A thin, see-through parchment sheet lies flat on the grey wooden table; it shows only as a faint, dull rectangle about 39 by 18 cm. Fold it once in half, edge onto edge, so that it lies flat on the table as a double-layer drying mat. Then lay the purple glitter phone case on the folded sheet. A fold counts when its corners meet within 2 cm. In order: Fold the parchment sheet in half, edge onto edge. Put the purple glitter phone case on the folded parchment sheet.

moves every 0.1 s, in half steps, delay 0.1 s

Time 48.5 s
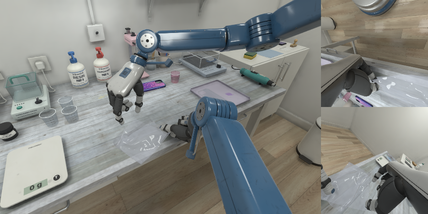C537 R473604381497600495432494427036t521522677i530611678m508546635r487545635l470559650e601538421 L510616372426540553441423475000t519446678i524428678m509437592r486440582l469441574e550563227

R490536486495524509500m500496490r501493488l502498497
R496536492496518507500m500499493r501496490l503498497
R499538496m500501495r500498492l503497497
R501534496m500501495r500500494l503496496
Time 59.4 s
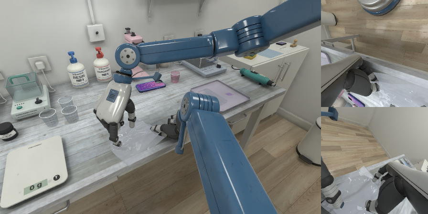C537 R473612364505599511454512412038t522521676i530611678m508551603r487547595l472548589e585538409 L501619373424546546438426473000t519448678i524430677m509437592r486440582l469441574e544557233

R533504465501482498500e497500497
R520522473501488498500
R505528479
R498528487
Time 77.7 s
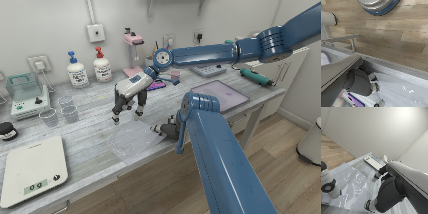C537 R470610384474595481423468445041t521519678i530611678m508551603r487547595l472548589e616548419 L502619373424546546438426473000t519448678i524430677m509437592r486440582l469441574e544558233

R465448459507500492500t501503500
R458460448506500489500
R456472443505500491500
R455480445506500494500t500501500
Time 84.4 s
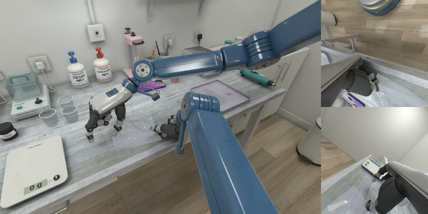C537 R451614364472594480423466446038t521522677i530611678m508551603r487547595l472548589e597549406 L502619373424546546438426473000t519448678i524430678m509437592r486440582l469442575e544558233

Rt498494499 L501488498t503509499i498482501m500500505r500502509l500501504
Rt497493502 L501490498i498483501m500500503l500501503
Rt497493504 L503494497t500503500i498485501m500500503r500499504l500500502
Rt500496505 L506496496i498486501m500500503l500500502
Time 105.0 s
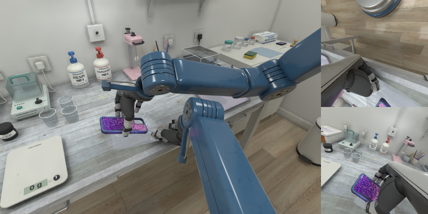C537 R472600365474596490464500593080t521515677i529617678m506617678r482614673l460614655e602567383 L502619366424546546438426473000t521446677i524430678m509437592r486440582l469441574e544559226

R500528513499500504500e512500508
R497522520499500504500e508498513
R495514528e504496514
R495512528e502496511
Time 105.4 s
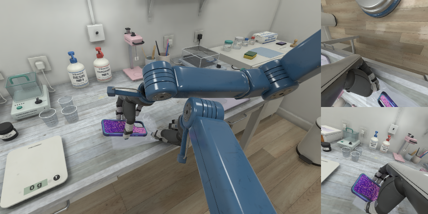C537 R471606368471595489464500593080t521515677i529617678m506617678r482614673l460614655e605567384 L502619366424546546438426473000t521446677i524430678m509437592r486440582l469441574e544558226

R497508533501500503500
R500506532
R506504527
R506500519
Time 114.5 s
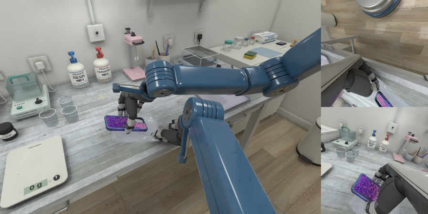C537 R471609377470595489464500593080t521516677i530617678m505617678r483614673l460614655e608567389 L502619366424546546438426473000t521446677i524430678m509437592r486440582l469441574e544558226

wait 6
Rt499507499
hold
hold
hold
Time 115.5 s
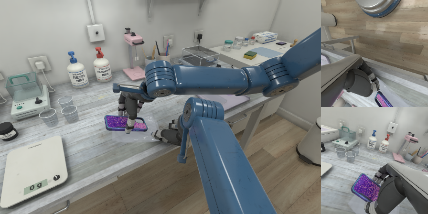C537 R471609377470595489464500593080t521516676i529617678m506617678r482614673l460614655e608567389 L502619366424546546438426473000t521446677i524430678m509437592r486440582l469441574e544558226

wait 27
R511494498
R522492497499500502500
R530494499
R529496501499500502500
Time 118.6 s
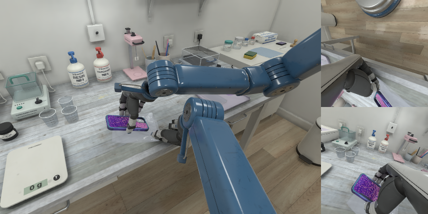C537 R473608377470595489464500593080t521516676i529617678m506617678r482614673l460614655e610567389 L502619366424546546438426473000t521446677i524430678m509437592r486440582l469441574e544558226

R527496503
R528498505
R525500508e518498516
R520500509
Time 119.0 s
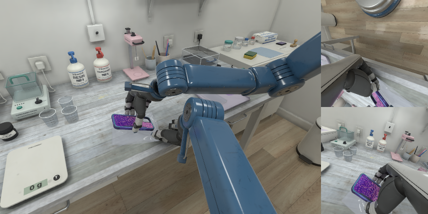C537 R479608378469594488464500593080t521516676i529617678m506617678r482614673l460614655e616568391 L502619366424546546438426473000t521446677i524430678m509437592r486440582l469441574e544558226

R511500504
hold
R503498499500500500500
hold
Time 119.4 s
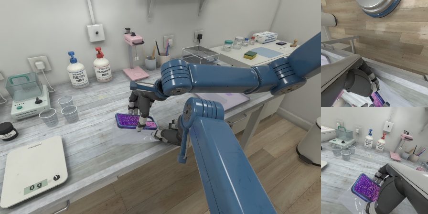C537 R481608380469594488464500593080t521516676i529617678m506617678r482614673l460614655e618568393 L502619366424546546438426473000t521446677i524430678m509437592r486440582l469441574e544559226

hold
R501496498
hold
Rt500507500r501499500
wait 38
R496502499502502494500
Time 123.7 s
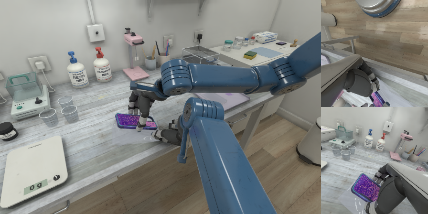C537 R481608380469594488464500593080t521515676i529617678m506617678r483614673l460614655e618568393 L502619366424546546438426473000t521446677i524430678m509437592r486440582l469441574e544559226

R492506499504504487500
R488510498506504483500
R488510498508504484500
R492510499508504482500
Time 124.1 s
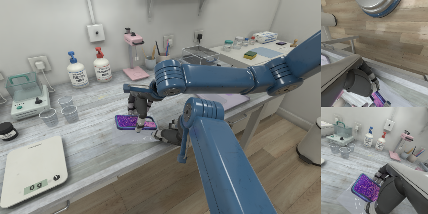C537 R480610380476597491466500594080t521515676i529617678m506617678r483614673l460614655e613567391 L502619366424546546438426473000t521446677i524430678m509437592r486440582l469441574e544559226

R492510499506504481500
R492512499506504481500
R492512499506504483500
R491512497506504483500t500508500i500495500l500499500
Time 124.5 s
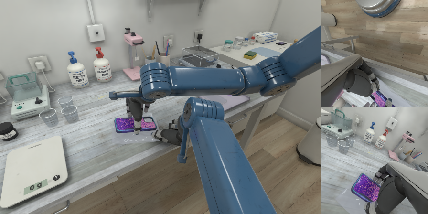C537 R479614381488599496469500595080t521515676i529617678m506617678r483614673l460614655e604565387 L502619366424546546438426473000t521446677i524430678m509437592r486440582l469441574e544559226

R492514497506504483500
R492512497505504485500
R497510497504502489500
hold
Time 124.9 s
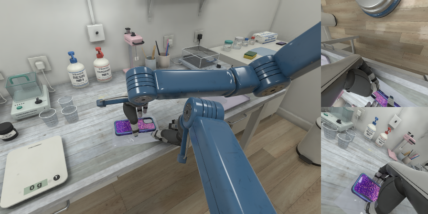C537 R477616381500600500472500596080t521515677i530616678m506617678r483614673l460614655e596563383 L502619366424546546438426473000t521446677i524430678m509437592r486440582l469441574e544559226

R503504499503500499500
hold
R503502497500500500500
hold
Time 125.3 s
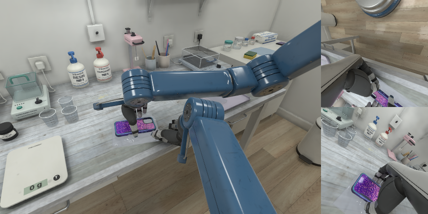C537 R477617381503600501472499596080t521515677i530616678m506617678r483614673l460613655e594562382 L502619366424546546438426473000t521446677i524430677m509437592r486440582l469441574e544559226

hold
hold
hold
hold
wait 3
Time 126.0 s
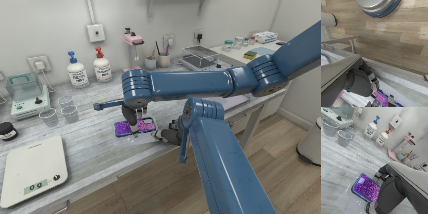C537 R477618381503600501472500596080t521515677i530617678m506617678r483614673l460613655e594562382 L502619366424546546438426473000t521446677i524430677m509437592r486440582l469441574e544559226

hold
hold
hold
hold
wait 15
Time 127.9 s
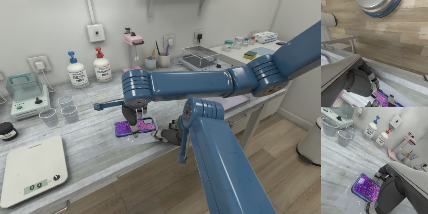C537 R477618381503600501472500596080t521515677i530616678m506617678r483614673l460613655e594562382 L502619366424546546438426473000t521446677i524430677m509437592r486440582l469441574e544559226

hold
hold
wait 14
L501492498
L503484499
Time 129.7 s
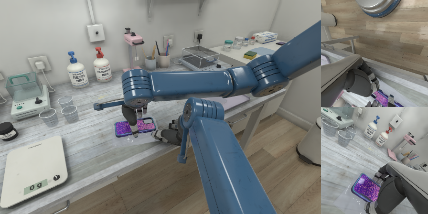C537 R477618381503600501472500596080t521515677i530616678m506617678r483614673l460613655e594562382 L502619366424547546438426473000t521446677i524430677m509437592r486440582l469441574e544559226

L506474496
L513470492
R500498500500498500500 L524470485
R498498499 L537472479
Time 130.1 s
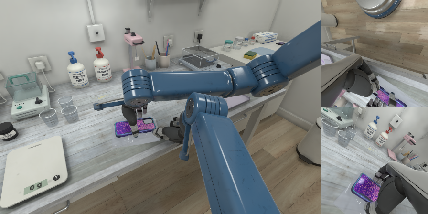C537 R477618381503600501472500596080t521515677i530616678m506617678r483614673l460613655e594562382 L504614365424547546438426473000t521446677i524430678m509437592r486440582l469441574e544558225

R497498501500496500500 L545478473e504504476
R497498501500494500500 L546484469t501496499i500498501m500500504r500501503l501502503
R497498503500494500500 L538490475t500497499i500497501m500501507r500502507l501502506
R496498501500494500500 L527494482m500501509r500502508l501502507
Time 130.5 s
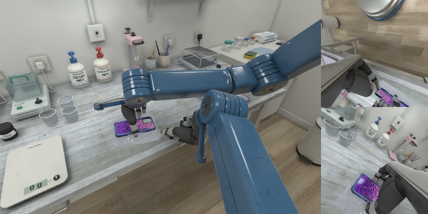C537 R476618382503600501468500595080t521515677i529616678m506617678r483614673l460613655e594562383 L513610360424547546438426473000t521446677i524428678m509437594r486441583l469442576e545559220

R496498501501494503500 L513496492t500495498i500501499r500501506l501501505
R496498501501494503500 Lr500500502
Lt501495499i501504499m500500499r500500499l501500499
R500498500 Lt501496499m500500497r500500497l500499498
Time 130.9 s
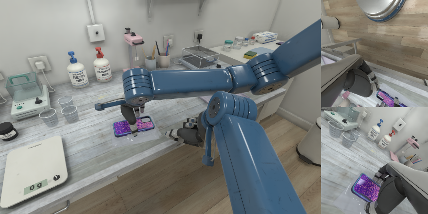C537 R475618382503600501465500594080t521515677i530616678m506617678r483614673l460613655e594562384 L515610359424547546438426473000t521444676i524426678m509438601r486442590l470444582e546560218

R503498499500500500500 Li501504499m500500497r500499497l500499497
Lm500500497
Li500502499m500500499
Lt500497499i499499500m500500501r500500501l501501501
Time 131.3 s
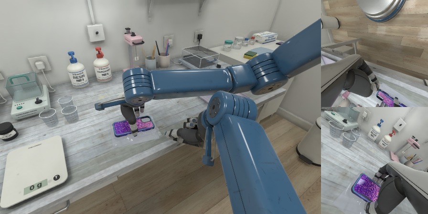C537 R475618382503600501465500593080t521515677i530616678m506617678r483614673l460613655e594562384 L515610359424547546438426473000t521445677i524428678m509438598r486441587l470443579e546560218

Lt500497499m500500503r500501503l501501502
Li500498500m500500504l501501503
Lr500501503
Lm500500502
hold
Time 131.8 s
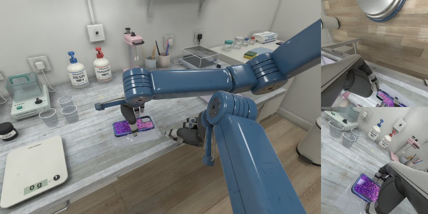C537 R475618382503600501465500593080t521515677i530616678m506617678r483614673l460613655e594562385 L515610359424547546438426473000t521446677i524429678m509438602r486443591l470444582e546560218

hold
Lt501497498i500497500
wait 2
Lt500495499i500498500m500500498r499499498l500500499
L502498501t500495499l500499498
L503498509t500500499i499492501m500500499r500500499l500500499
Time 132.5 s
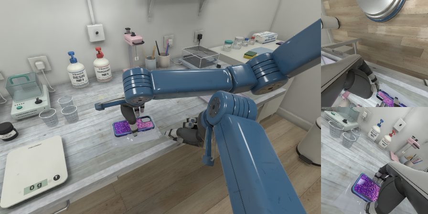C537 R475618382503600501465500594080t521515677i530616678m506617678r483614673l460613655e594562385 L515610359424547546438426473000t521447676i525430678m509438601r486442590l470444581e546560218

L506498521t500507500i498484502m500500503r500500502l500500502
L504502531t500512500i498479501m500500505r500500503
L501504536t500510500i498483500r500500503l500500503
L496508537t500505500i498492499r500500502
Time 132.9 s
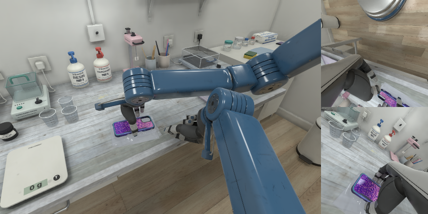C537 R475618382503600501465500594080t521515677i530616678m506617678r483614673l460613655e594562385 L515611364424547545438426473008t521455676i523414679m509438605r486442592l469444583e547561222

L493510534
R501498498 L490514528t500499500
L485514525
L484514516
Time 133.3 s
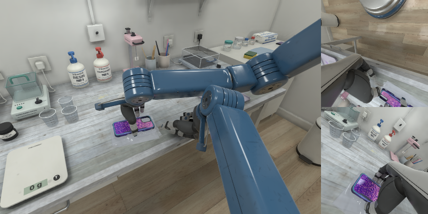C537 R475618382503600501465500593080t521515677i530616678m506617678r483614673l460613655e594562384 L513614371424547545438426473012t521457676i522410678m509438606r486442593l469444584e548561230

L485510508e490490511
L493504502
hold
hold
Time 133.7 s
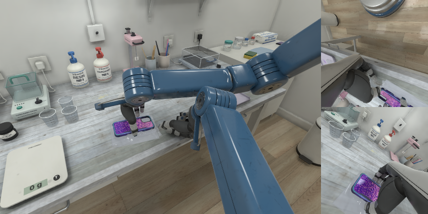C537 R475618382503600501465500594080t521515677i530616678m506617678r483614673l460613655e594561384 L511615373424547545438426473011t521457676i522411678m509438606r486442593l469444584e547559233

L499500496
L491500495t501499501
L484498492
L480498491
L480498491i500499501
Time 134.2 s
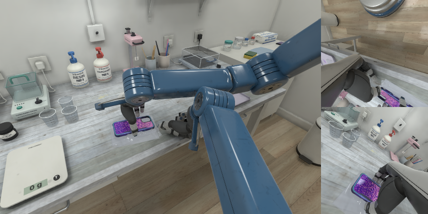C537 R475618382503600501465500594080t521515677i530616678m506617678r483614673l460613655e594561384 L509615373424547546438426473010t521456677i522411678m509438606r486442593l469444584e546559232

L484496492
L487494494
L489492494
L489490494
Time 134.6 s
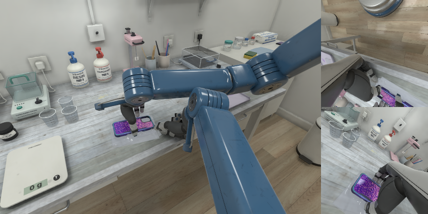C537 R475618382503600501465500593080t521515677i530616678m506617678r483614673l460613655e594561384 L506615371424547546438426473010t522456677i522410679m509438606r486442593l469444584e545558231

L489490494
L491490495i500500499
hold
L499496497
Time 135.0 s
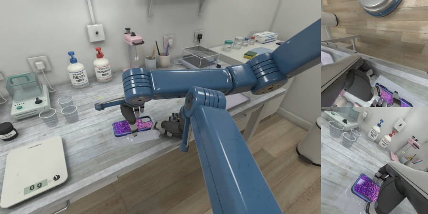C537 R475618382503600501465500593080t521515677i530616678m506617678r483614673l460613655e594561384 L503614371424547546438426473010t522456677i522410679m509438606r486442593l469444584e543557230

hold
Li499500500
hold
L502498494i500501500
L501500490
L496502486
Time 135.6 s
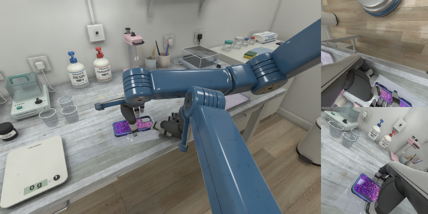C537 R475618382503600501465500594080t521515677i530616678m506617678r483614673l460613655e594561384 L503614370424547546438426473010t522456677i522411678m509438606r486442593l469444584e543557230

L494502485
L492500487
L493500489
L492500491
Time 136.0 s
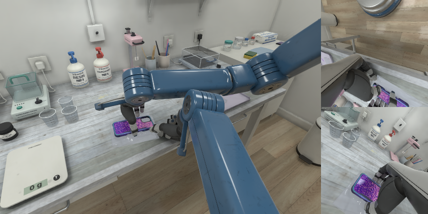C537 R475618382503600501465500594080t521515677i530616678m506617678r483614673l460613655e594561384 L502614368424547546438426473010t522456677i522411678m509438606r486442593l469444584e543557228

L494500494
L495500496
L499498497
hold
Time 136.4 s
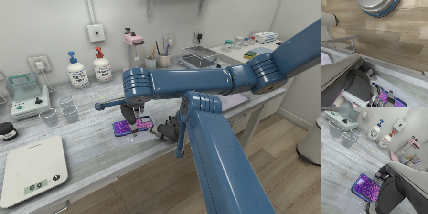C537 R475618382503600501465500594080t521515677i530616678m506617678r483614673l460613655e594561384 L500615367424547546438426473010t522456677i522411678m509438606r486442593l469444584e543557227

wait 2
L501500498
R501496498 L501504498
R501492498e492494504 L503506499
R503490497 L503504499
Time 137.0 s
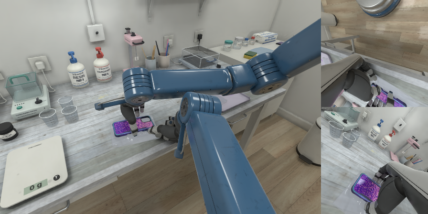C537 R475617382503600501465500593080t521515677i530616678m506617678r483614673l460613655e594561384 L500615367424547546438426473009t522456677i522412678m509438606r486442593l469444584e543557227

R506492489 L501504496
R508496482
R506500483 Li499496501
R503504492
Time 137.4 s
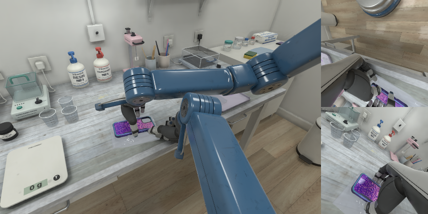C537 R476617380503600501464500593080t521515677i530616678m506617678r483614673l460613655e594562385 L500616367424547546438426473008t522456677i522414677m509438606r486442593l469444584e543557227

R501506496 Li499495501
R503506499 L501502498
Li499495501
hold
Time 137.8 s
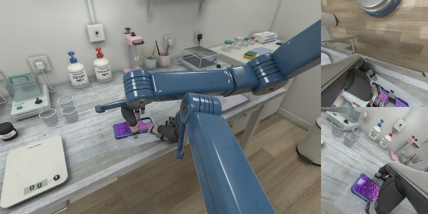C537 R476618380503600501464500593080t521515677i530616678m506617678r483614673l460613655e595562384 L500616367424547546438426473009t522456677i522414678m509438606r486442593l469444584e543557227

R501500498 Li499494501
R498500499
R496500501 Li499493501
R495500503
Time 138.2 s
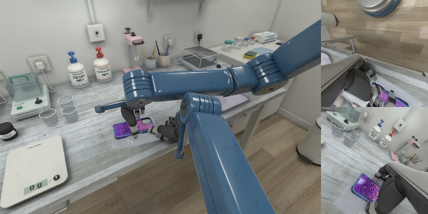C537 R476618380503600501464500593080t521515677i529616678m506617678r483614673l460613655e594562384 L500616367424547546438426473009t522456677i522413678m509438606r486442593l469444584e543557227

R495500503 Li499493502
R494500500 Li499492502
R494498500
R496500501
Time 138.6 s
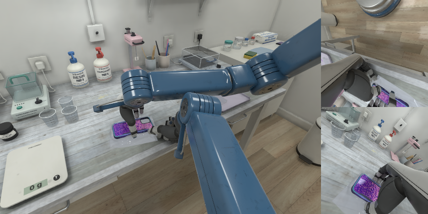C537 R475618380503600501465500593080t521515677i529616678m506616678r483614673l460613655e593561384 L500616367424547546438426473009t522456677i522413678m509438606r486442593l469444584e543557227

hold
Li499492501
R501498498 Li499491501
hold
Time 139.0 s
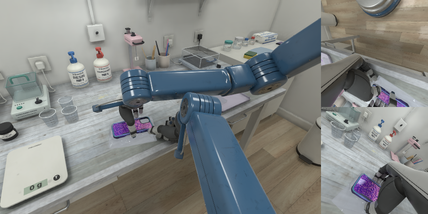C537 R474618381503600501465500594080t521515677i529616678m506616678r483614673l460613655e593561384 L500616367424547546438426473009t522456677i522413678m509438606r486442593l469444584e543557227

hold
Li498491502
hold
Li498490502
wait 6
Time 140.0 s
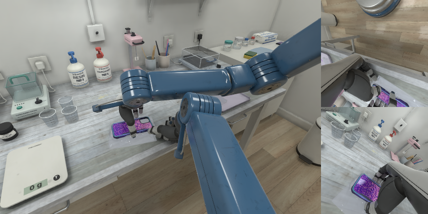C537 R474618381503600501465500593080t521515677i529616678m506616678r483614673l460613655e593561384 L500615367424547546438426473009t522456677i522412678m509438606r486442593l469444584e543557227

Li498490501
hold
hold
Li498489502
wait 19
L503500499
L505494497
L515492501
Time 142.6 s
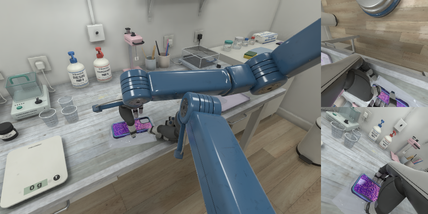C537 R474618381503600501465500593080t521515677i529616678m506616678r483614673l460613655e593561384 L500615367424547546438426473010t522456677i522411678m509438606r486442593l469444584e543557227

L527492503
L544492502i500495501m499500500
L556488498i500498500e510508501
L562482491i501501500
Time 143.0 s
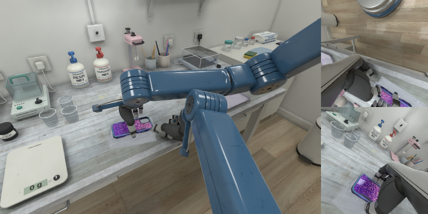C537 R474618381503600501465500593080t521515677i529616678m506616678r483614673l460613655e593561384 L505614368424547546438426473014t522456677i521403680m509438606r486442593l469444584e544558227

L556478483i501506499
L537486485i501507499
L515492494i501506499
hold
